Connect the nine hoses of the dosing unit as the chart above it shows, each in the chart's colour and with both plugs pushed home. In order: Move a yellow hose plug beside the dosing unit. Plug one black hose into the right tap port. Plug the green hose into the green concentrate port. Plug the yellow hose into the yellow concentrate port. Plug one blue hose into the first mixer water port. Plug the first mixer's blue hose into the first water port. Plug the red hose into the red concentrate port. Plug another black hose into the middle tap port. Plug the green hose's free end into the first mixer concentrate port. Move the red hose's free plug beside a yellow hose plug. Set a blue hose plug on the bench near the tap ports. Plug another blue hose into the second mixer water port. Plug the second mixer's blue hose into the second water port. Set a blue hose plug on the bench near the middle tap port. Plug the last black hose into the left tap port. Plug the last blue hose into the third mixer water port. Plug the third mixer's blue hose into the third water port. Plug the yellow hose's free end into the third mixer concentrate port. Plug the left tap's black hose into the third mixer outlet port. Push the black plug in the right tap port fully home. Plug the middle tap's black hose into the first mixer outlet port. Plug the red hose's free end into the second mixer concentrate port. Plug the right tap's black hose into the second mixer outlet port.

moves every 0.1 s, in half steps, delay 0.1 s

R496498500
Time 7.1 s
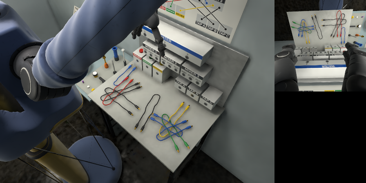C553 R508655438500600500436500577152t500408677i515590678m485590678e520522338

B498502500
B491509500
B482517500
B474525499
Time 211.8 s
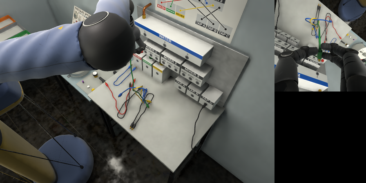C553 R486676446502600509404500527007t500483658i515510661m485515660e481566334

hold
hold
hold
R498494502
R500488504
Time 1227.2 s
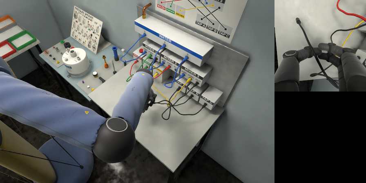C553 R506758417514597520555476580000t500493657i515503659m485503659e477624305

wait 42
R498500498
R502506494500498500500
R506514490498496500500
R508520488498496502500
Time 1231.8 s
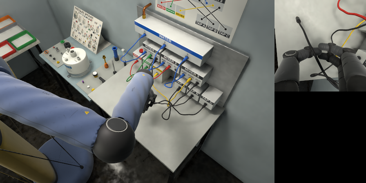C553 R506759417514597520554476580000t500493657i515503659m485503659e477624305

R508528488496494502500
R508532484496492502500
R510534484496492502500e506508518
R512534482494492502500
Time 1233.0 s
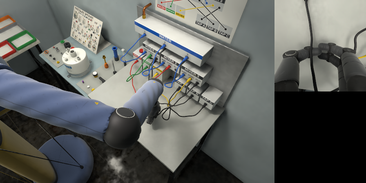C553 R512781408503600507541492591000t500493657i515503659m485503659e481631317

R498502498
hold
hold
hold
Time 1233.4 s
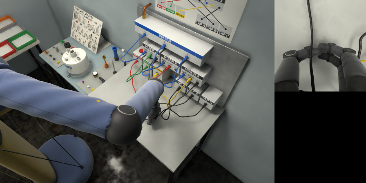C553 R512783407502600505539495592000t500493657i515503659m485503659e482632320

hold
hold
R500496502
hold
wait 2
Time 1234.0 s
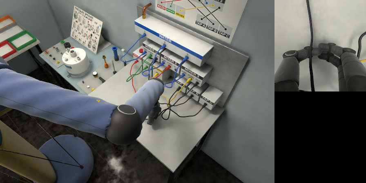C553 R513783407502600505539495592000t500493657i515503659m485503659e482632320

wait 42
Ri500495498m500495498
Rt500497504i500504504m500504504
Rt500475516i500521512m500521512
Rt500458518i500538516m500538516
Rt500460514i500539513m500539513
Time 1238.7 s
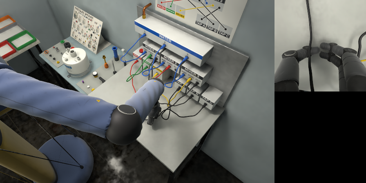C553 R513783407502600505539495592011t500480667i515514667m485514667e482632320

Rt500474505i500528506m500528506
Ri500518503m500518503
hold
hold
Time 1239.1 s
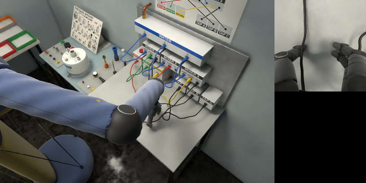C553 R513783407502600505539495592082t500446677i515550677m485550677e482632320

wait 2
R496498498
R496498496498500500500
R494498494494500502500
R494496494494500502500
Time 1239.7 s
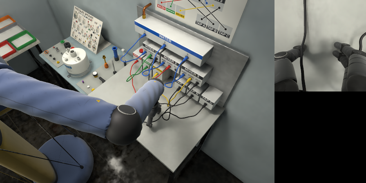C553 R513783407502600504539495592085t500446676i515553678m485553678e482632320

R494496494494500502500
R494498494492500502500
R494498494492500502500
R494498496494500502500
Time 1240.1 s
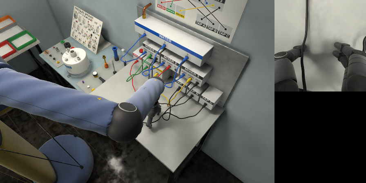C553 R512783405500600499540500592085t500446676i515553678m485553678e482632323

R494496494496500502500
R496496496496500502500e504498516
hold
hold
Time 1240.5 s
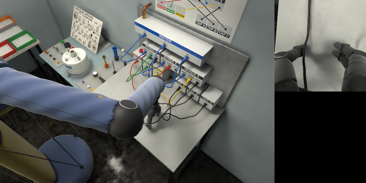C553 R511783404499600496540504592085t500446676i515553678m485553678e483632325

hold
hold
Rt500487500
Rt500498502
Rt500498502
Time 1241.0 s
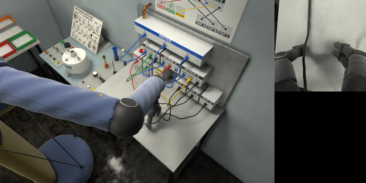C553 R511783404498600496540505592090t500440677i515553678m485553678e483632326

Rt500500502
Rt500496502
Rt500495501
Rt500494501
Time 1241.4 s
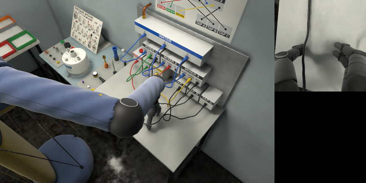C553 R511783404498600496540505592092t500438679i515553678m485553678e483632326

Rt500494500
Rt500494500
Rt500494500
Rt500494500
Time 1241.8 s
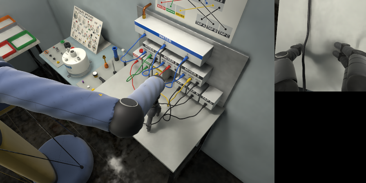C553 R511783404498600496540505592099t500431680i515553678m485553678e483632326

Rt500494500
R496494500t500494500
R496488500t500494500
R496478500t500494499
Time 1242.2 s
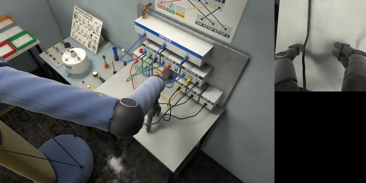C553 R511783404498600496540505592107t500423680i515553678m485553678e483632326

R496464500t500493499
R494454500t500493499
R494444498t500494499
R494438496500496500500t500493498
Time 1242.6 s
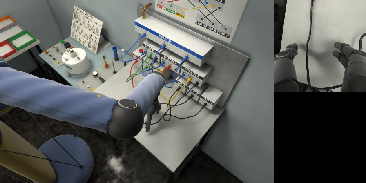C553 R511776404499600496540504592116t500414679i515553678m485553678e483629323

R488444500500484500500t500492497e500472488
R484456502500476500500t500492497
R488476502500482500500t500494498
Rt500495498
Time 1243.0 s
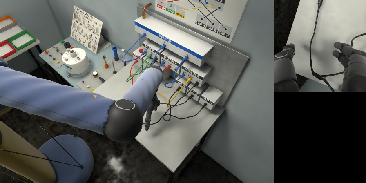C553 R509765404500600496529504596125t500406676i515553678m485553678e482623319

Rt500494497
Rt500495497
R496496502498498500500t500510503i500496500m500496500
R490492502500486500500t500520504i500488492m500488492
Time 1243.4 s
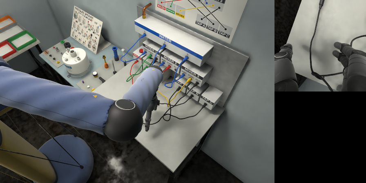C553 R509766404499600496527504596131t500400673i515553678m485553678e482623319

R482490504500472500500i500488491m500488491
R480492502500466500500t500515500i500488485m500488485
R480496506502466500500t500516500i500488488m500489488
R480496504502466500500t500518500i500489492m500489492
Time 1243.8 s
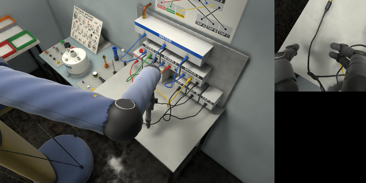C553 R506765405500600496508504600092t500423677i515537666m485537666e482622319

R478496504500464500500t500519500i500490497m500489497e502494502
R478494506500464500500t500517500m500494499
R480494506502466500500t500513499i500494499m500494499
R480494504502466500500t500506500
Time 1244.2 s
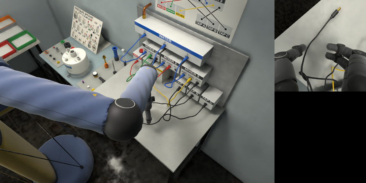C553 R502764406501600497482503598059t500445677i515526660m485526660e483621318

R478498502500464500500t500499500
R478498504500464500500t500495500m500499500
R478496506500466502500t500493500e502494504
R480494506502466502500t500492500
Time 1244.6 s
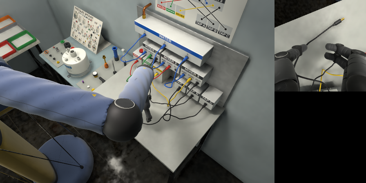C553 R498764407501600498456503590055t500446677i515523660m485524660e482621318

R480496506502466500500t500485501i500499500m500499500
R478498502500466500500t500495501i500496498m500495498
R478496502500464500500t500492499i500501500m500501500
R478496504500464502500t500497499i500501500m500501500
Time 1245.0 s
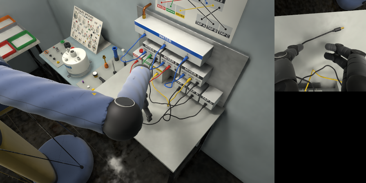C553 R494764408501600499435502576064t500435678i515522659m485521659e483619318

R478498504500466502500i500502501e502494504
R480498504500466500500t500498500
R482498504502466500500
R482500504500466500500t500496500
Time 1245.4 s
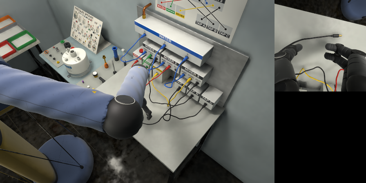C553 R490764408501600499417501556070t500431677i515523660m485523660e483618319

R482500502500466500500t500498502i500496498m500496498
R482502502500464500500t500508503i500492497m500492497
R482502502500464502500t500517503i500489495m500490495e502498506
R482502502500464502500t500516502i500492497m500492497
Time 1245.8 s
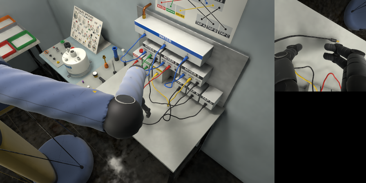C553 R487765409501600500406501533063t500433679i515518658m485518657e483618319

R482502504500466500500t500510501m500496499
R482504502500466500500t500505500i500499500
R484504502500466500500
R484504502500466500500e502500506
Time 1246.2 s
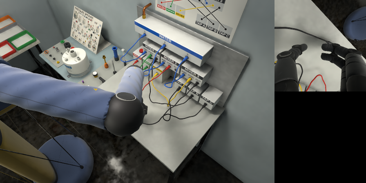C553 R484766409500600500400500508044t500446680i515513655m485513656e484618321

R484504502500464500500
R484504502500464500500
R484504500500466500500e502498506
R484504502500466500500
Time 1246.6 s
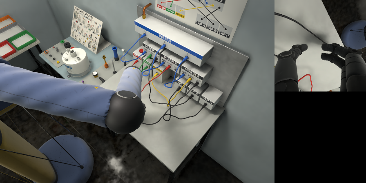C553 R481768410500600500402500481043t500447680i515513656m485513656e484618322

R486504504500466500500e500512498
R484504502500464500500e496524490
R484504502500466500500
R486504502500466500500
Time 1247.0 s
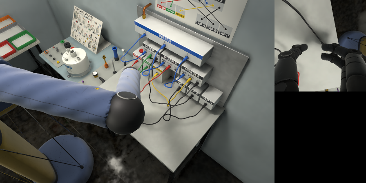C553 R478769410500600500410500457043t500447680i515513656m485513656e484620323

R484508502500466500500
R484508502500464500500
R486510504500464500500
R488514502500466500500
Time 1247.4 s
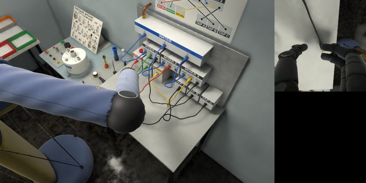C553 R476772411500600500424499435043t500447680i515513656m485513656e484621324

R490518502500466500500
R494522500502470500500
R496526502502476498500
R496524500500482498500e496526498
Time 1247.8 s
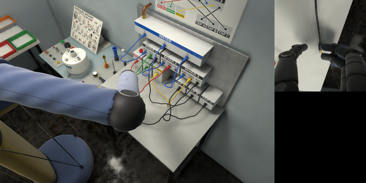C553 R475777411500600500441500419043t500447680i515513656m485513656e485623326

R496516500500486500500
R498508498e496516490
hold
hold
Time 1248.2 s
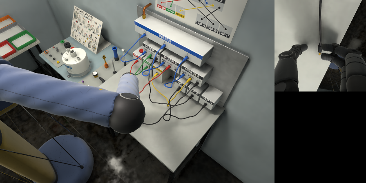C553 R475780411500600500448500414043t500447680i515513656m485513656e484626327

hold
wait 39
Rt500499500
Rt500493501i500510510m500510510
Rt500479501i500541525m500541525
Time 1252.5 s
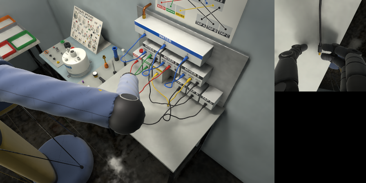C553 R475780411500600500448500414044t500447680i515513656m485513656e484627326

Rt500469498i500566523m500566523
Rt500472496i500565510m500565510
Rt500482496
Rt500490497
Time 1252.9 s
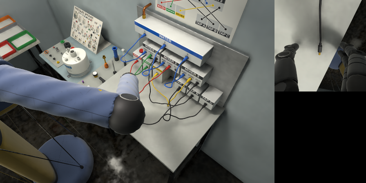C553 R475780411500600500448500414143t500415679i515580681m485580681e484627326

Ri500506498m500506498
hold
Rt500503500i500498500m500498500
Rt500512500i500488500m500489500
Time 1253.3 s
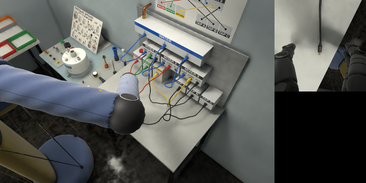C553 R475780411500600500448500414152t500408676i515590678m485590678e484627326

Rt500512500i500488500m500488500
Rt500511500i500489500m500489500
Rt500507500i500489500m500489500
Rt500506500i500488500m500489500
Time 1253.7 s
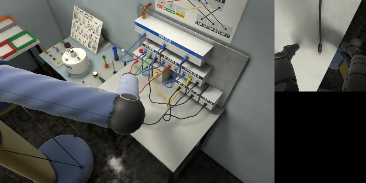C553 R475780411500600500448500414131t500422677i515576678m485576678e484627326

Rt500505500i500489500m500489500
Rt500506500i500489500m500489500
Rt500507500i500488500m500489500
Rt500508500i500488500m500489500
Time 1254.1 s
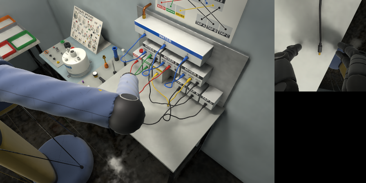C553 R475780411500600500448500414110t500430677i515562678m485563678e484627326

Rt500509500i500488500m500489500
Rt500509500i500488497m500488499
Rt500509499i500488491m500488494
Rt500509500i500488486m500488489
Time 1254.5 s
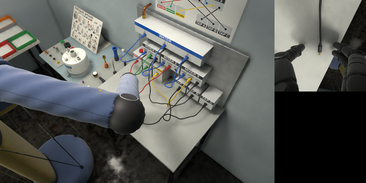C553 R475780411500600500448500414085t500440677i515547677m485549678e484627326

Rt500509499i500488485m500487483
Rt500511496i500489490m500489487
Rt500512490i500490495m500490492
Rt500512486m500490498
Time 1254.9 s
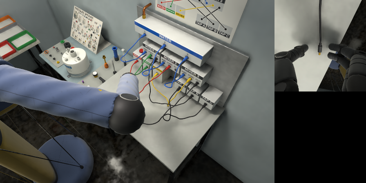C553 R475780411500600500448500414057t500453674i515531661m485532661e484627326

Rt500512486i500495500m500495500
Rt500510491i500496500m500495500
Rt500508496
Rt500506499m500498500
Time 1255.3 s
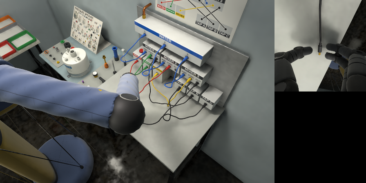C553 R475780411500600500448500414035t500467659i515525660m485525660e484627326

Rt500505500
Rt500504500
Rt500504499i500499499m500499499
Rt500500499i500499500m500499500
